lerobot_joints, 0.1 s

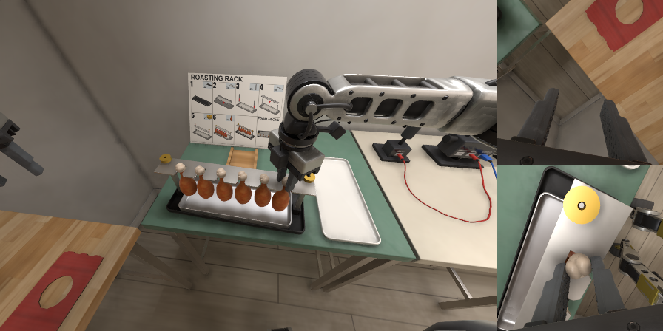R joints 92 38 -90 118 -88 91 146, 366 -113 183, 0 0 -100, -91 -41 0, 25. L joints 70 83 -53 104 -88 108 -132, 367 437 252, 0 0 -100, -46 89 0, 45. Torso joints 484. Base. Head -4 46. Camera 120 -6 499, 69 -5 -72, -7 -100 0
{"right_j1.pos": 92.1, "right_j2.pos": 38.5, "right_j3.pos": -89.6, "right_j4.pos": 118.3, "right_j5.pos": -87.9, "right_j6.pos": 90.9, "right_j7.pos": 145.9, "right_grip.pos": 22, "left_j1.pos": 70.4, "left_j2.pos": 82.8, "left_j3.pos": -52.7, "left_j4.pos": 104.0, "left_j5.pos": -87.8, "left_j6.pos": 108.0, "left_j7.pos": -131.5, "left_grip.pos": 41, "t1.pos": 484.4, "forward.pos": 0.0, "left.pos": 0.0, "turn_left.pos": 0.0, "pan.pos": -4.0, "tilt.pos": 45.9}

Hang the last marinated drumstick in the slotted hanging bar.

{"right_j1.pos": 92.0, "right_j2.pos": 38.6, "right_j3.pos": -89.6, "right_j4.pos": 118.3, "right_j5.pos": -88.1, "right_j6.pos": 90.7, "right_j7.pos": 145.8, "right_grip.pos": 21, "left_j1.pos": 70.4, "left_j2.pos": 82.8, "left_j3.pos": -52.7, "left_j4.pos": 104.0, "left_j5.pos": -87.8, "left_j6.pos": 108.0, "left_j7.pos": -131.5, "left_grip.pos": 41, "t1.pos": 484.5, "forward.pos": 0.1, "left.pos": 0.0, "turn_left.pos": 0.0, "pan.pos": -3.9, "tilt.pos": 45.8}
